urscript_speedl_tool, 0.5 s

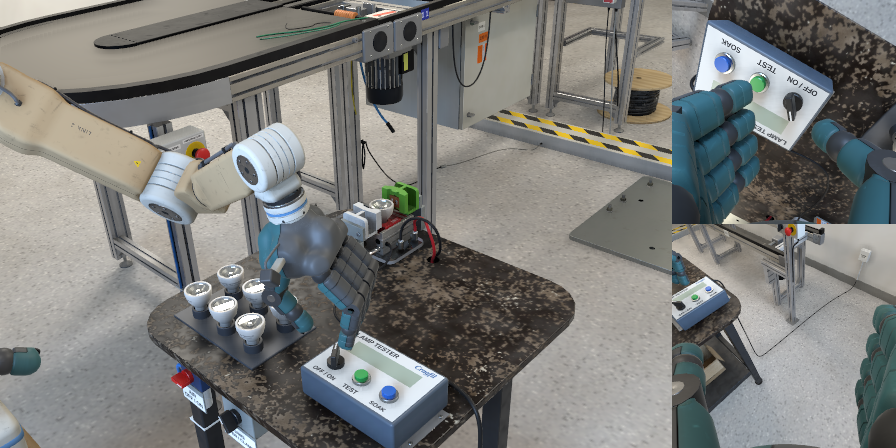R -370 482 494, 87 50 3, -2 8 -100, 156, tips 0 -96 181, 43 93 184, 14 93 184, -14 93 184, -43 93 184. L -49 630 848, 23 97 -1, -93 22 29, 55, tips 0 42 180, 43 -39 184, 14 -39 184, -14 -39 184, -43 -39 184. Camera 1527, -3 49 87, 100 6 0

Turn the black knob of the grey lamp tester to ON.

speedl(in_tool([0.000, 0.000, 0.000, 0.00, 0.00, 0.00]), a=5) # right
rq_move(0) # right
set_thumb([0.000, 0.000, 0.000]) # right
set_index([0.000, 0.000, 0.000]) # right
set_middle([0.000, 0.000, 0.000]) # right
set_ring([0.000, 0.000, 0.000]) # right
set_little([0.000, 0.000, 0.000]) # right
speedl(in_tool([0.003, 0.001, 0.026, 0.01, 0.00, -0.01]), a=5) # left
rq_move(184) # left
set_thumb([0.000, -0.017, 0.000]) # left
set_index([0.000, 0.016, 0.000]) # left
set_middle([0.000, 0.016, 0.000]) # left
set_ring([0.000, 0.016, 0.000]) # left
set_little([0.000, 0.016, 0.000]) # left
